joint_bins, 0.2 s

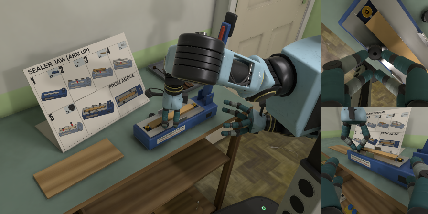R joints -28 11 -66 118 -67 -9 135, 205 196 93, 56 83 -2, 83 -56 1, 112, tips 19 -66 131, 19 66 131, -19 66 131, -19 -66 131. L joints 31 127 -52 143 -82 57 -5, 254 391 90, 0 1 -100, 87 -49 -1, 19, tips 19 18 131, 19 -17 131, -19 -10 128, -19 7 128. Torso joints 652. Base. Camera -430 750 757, 71 -33 -62, -39 -92 4

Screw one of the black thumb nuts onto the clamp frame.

129 128 127 128 129 127 128 255 128 128 128 128 128 128 128 128 128 128 128 128 135 131 120 128 130 128 68 10 128 128 128 128 128 128 128 128 128 128 128 128 128 128 128 128
